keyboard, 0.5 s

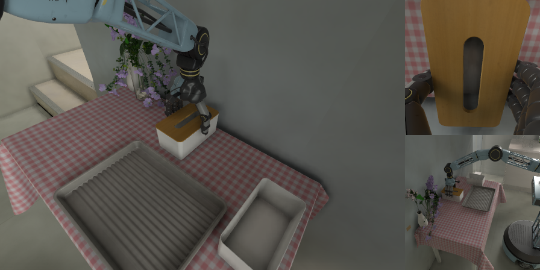R -25 456 562, -1 100 0, -78 0 63, 120, tips 0 -75 176, 30 68 178, 0 68 178, -30 68 178. Camera 550, 4 69 73, 100 -6 0

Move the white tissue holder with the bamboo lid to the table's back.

> a1 f6 w1 z6 thumb 0 -20 -2 index 0 14 -1 middle 0 14 -1 ring 0 14 -1
